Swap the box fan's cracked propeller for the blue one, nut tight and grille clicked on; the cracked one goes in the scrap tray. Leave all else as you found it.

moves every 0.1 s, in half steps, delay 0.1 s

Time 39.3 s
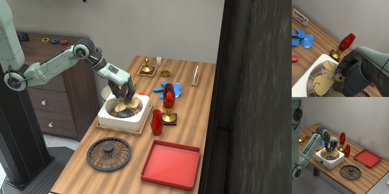C537 R466690510505600499596495474021t520535648i530573649m507577649r486551568e355668524

R507460488
R523454469t501517496i499493499m500491497
R538454448498502501500t500514497i499495499
R549464430499504502500
R555480421t500516495i499493497m500490496
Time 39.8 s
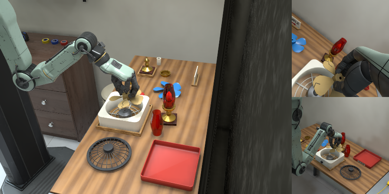C537 R472679501505600499596494473021t519535648i530573650m507577650r486551568e365668522

R558488416500504500500t500515496i499494498m500491497
R557494414498504499500t501518495i499493498m500490496
R556498416498504499500t501520494i499492498m500488496
R558498416498504499500t501521493m500488495
R558498416498504499500
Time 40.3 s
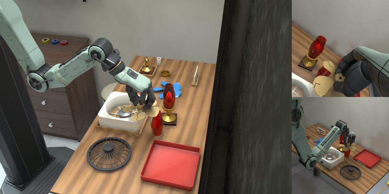C537 R488677477504600499595496470020t519536648i531573650m508577650r486551568e385663512

R556500416498504499500i498492497
R556504416498504499500
R556506416498504499500
R554516419498504499500
R553532423498504499500
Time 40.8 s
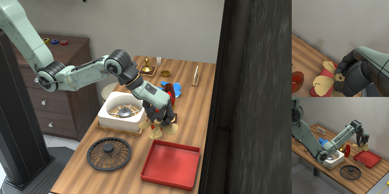C537 R504678453503600498594496467020t519536648i530573649m508577650r486551568e401655500

R546554433
R536570444497504497500
R525578462
R515574479
R507562494498502499500
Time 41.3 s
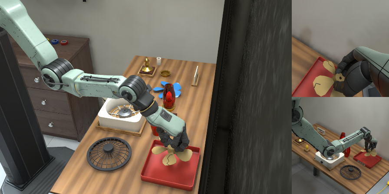C537 R514695437503600497593496465020t519536648i530573649m508577650r486551568e409647491

R502544501
R501524504
Rt500517495i499493498m500489496
Rt500513496i499495498m500491496
hold
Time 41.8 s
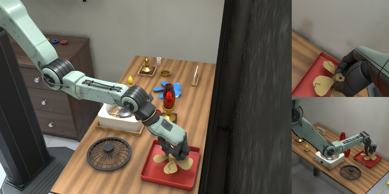C537 R515703437504600496593495464020t519536648i531573649m508577650r486551568e409646491

R498504501
R494516502i499496499m500491497
R490528503
R492532502
R496530501
